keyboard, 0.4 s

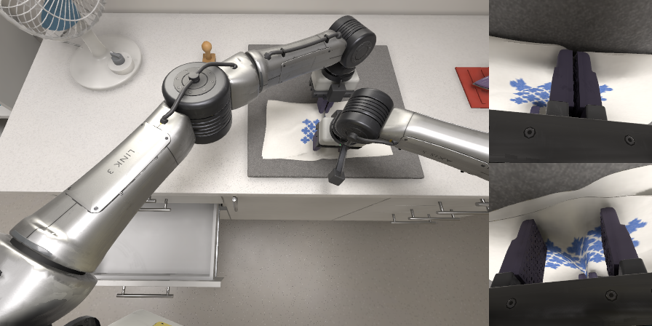R 209 518 254, 1 98 19, -100 0 6, 52. L 209 516 365, 0 99 -16, 100 0 1, 2. Base. Camera 1457, 0 93 36, 100 0 0

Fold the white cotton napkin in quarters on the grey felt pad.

R> r13 s6 i1 q1 L> z2
